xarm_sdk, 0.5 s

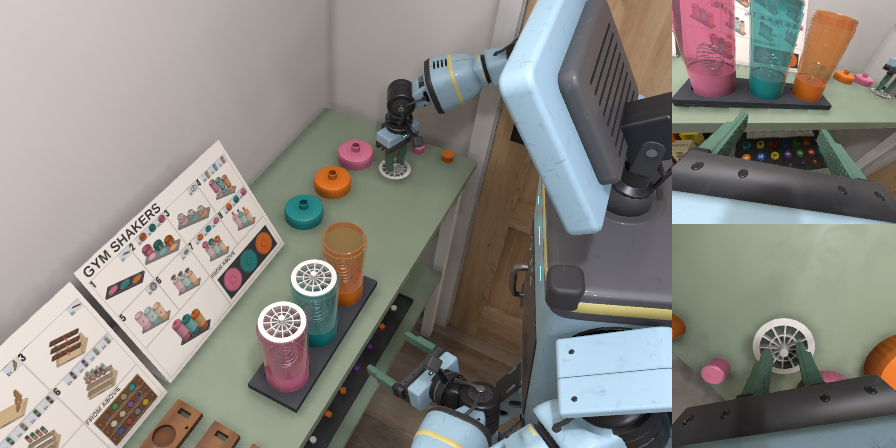R 376 -565 27, 0 0 -100, 59 81 0, 32. L 299 31 61, 78 -54 -31, -57 -82 0, 96. Base. Camera 281 651 1106, 14 -66 -74, -98 -20 0
right.set_servo_cartesian([375.5, -565.3, 27.5, -179.9, 0.1, 143.7])
right.set_gripper_position(251)
left.set_servo_cartesian([298.8, 30.7, 60.8, 179.4, -71.9, -34.2])
left.set_gripper_position(744)
base.move(0.0, 0.0, 0.0)

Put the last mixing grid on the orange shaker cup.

right.set_servo_cartesian([375.6, -565.7, 23.8, -179.9, 0.1, 143.7])
right.set_gripper_position(4)
left.set_servo_cartesian([298.7, 30.8, 60.6, 179.4, -72.0, -34.2])
base.move(0.0, -0.1, 0.0)
